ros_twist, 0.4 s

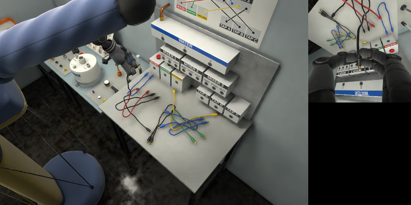R 677 -227 1142, 43 -22 -88, 46 89 0, 6, tips 0 -17 158, 15 8 161, -15 15 161. Base. Camera 254 -970 1961, 35 49 -80, 76 -64 -6

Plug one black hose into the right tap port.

twist: {linear: {x: -0.001, y: 0.007, z: 0.021}, angular: {x: -0.03, y: -0.04, z: 0.11}}
gripper: {position: 0.000}
thumb: {thumb_x: 0.000, thumb_y: 0.000, thumb_z: 0.000}
index: {index_x: 0.000, index_y: 0.000, index_z: 0.000}
middle: {middle_x: 0.000, middle_y: 0.000, middle_z: 0.000}
cmd_vel: {linear: {x: 0.000, y: 0.000}, angular: {z: 0.000}}
